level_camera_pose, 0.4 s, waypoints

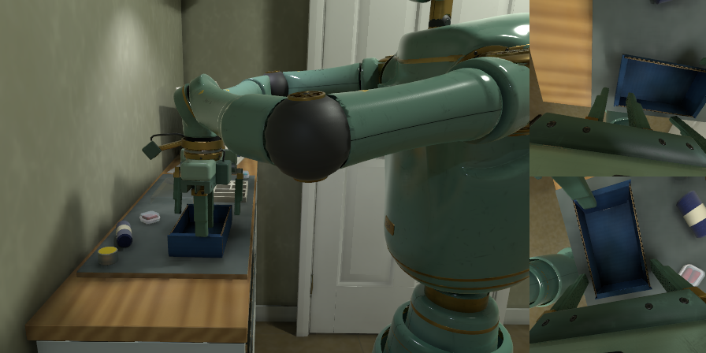R -112 296 826, -1 94 -35, -100 0 3, 110. L -100 277 692, 0 100 -2, 9 2 100, 32. Base. Camera 349, 0 26 96, 100 -1 0
R472574456499594465400500503110 L475569423500600498509502600032 B500500500

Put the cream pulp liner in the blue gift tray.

R472565459499597476400498493104 L469563422497600492533509594036
